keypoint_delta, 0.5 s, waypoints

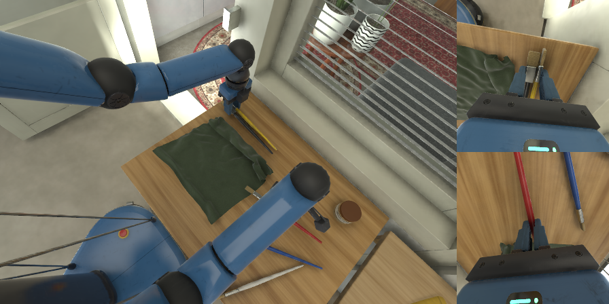R 193 629 138, 0 100 -1, -60 -1 -80, 11. L 75 644 484, 2 100 1, 76 -2 65, 30. Base. Camera 679, 9 90 43, 100 -9 0

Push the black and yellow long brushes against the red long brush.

R426495567495501492505501513 L490490508493501493507501506
